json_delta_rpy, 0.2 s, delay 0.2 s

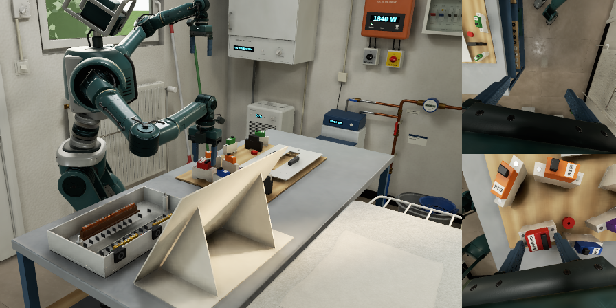R 406 -261 80, 0 0 -100, 83 -56 0, 60. L 447 343 392, 0 0 -100, -57 82 0, 110. Base. Camera 249 -1694 624, 16 93 -34, 99 -16 4

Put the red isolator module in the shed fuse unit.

{"right": {"position": {"x": 0.0, "y": -0.1, "z": -3.4}, "grip": 0.64}}
